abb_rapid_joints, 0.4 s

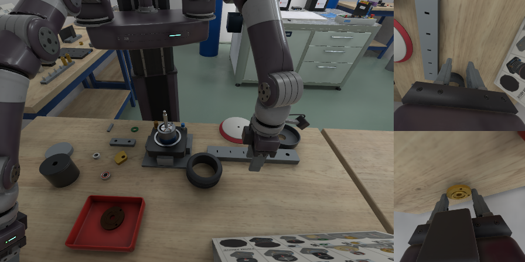R joints 18 95 6 29 -27 22 -138, 666 -426 33, 41 -31 -86, 61 79 0, 57. L joints -1 72 14 46 0 48 -110, 600 180 96, 0 0 -100, 93 -35 0, 36. Torso joints 878. Base. Camera 851 -71 499, -69 23 -68, 30 95 2
T_ROB_R: MoveAbsJ [18.0,94.8,5.8,29.4,-27.0,22.4,-137.8], vmax, fine, tool0;
T_ROB_R: g_MoveTo 57.3;
T_ROB_L: MoveAbsJ [-0.9,72.2,13.8,45.7,-0.1,48.0,-109.8], vmax, fine, tool0;
T_ROB_L: g_MoveTo 36.1;
Set_torso [877.9];
Set_base [0.0,0.0,0.0];

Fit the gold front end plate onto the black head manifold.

T_ROB_R: MoveAbsJ [17.6,84.4,14.3,35.3,-32.8,19.0,-131.3], vmax, fine, tool0;
T_ROB_R: g_MoveTo 47.4;
T_ROB_L: MoveAbsJ [-0.8,72.1,14.0,45.9,-0.1,47.9,-109.9], vmax, fine, tool0;
Set_base [0.3,0.0,0.0];
